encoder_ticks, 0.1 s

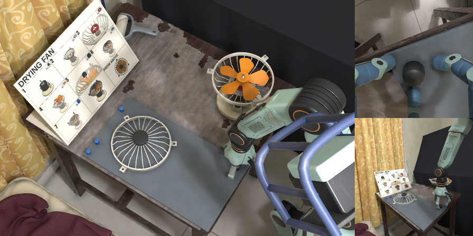R joints -3 11 135 -1 22 -42, 306 21 25, 0 1 -100, 69 73 0, 54, tips 0 -35 147, 30 18 147, -30 17 146. Torso joints 155. Base. Camera -31 670 1664, 32 -35 -88, -76 -65 -2
2010,2177,3586,2037,2301,1566,54,0,-35,147,30,18,147,-30,17,146,155,0,0,2048

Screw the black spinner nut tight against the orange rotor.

2010,2177,3586,2037,2301,1566,48,0,-30,147,25,15,147,-26,15,146,155,0,0,2048
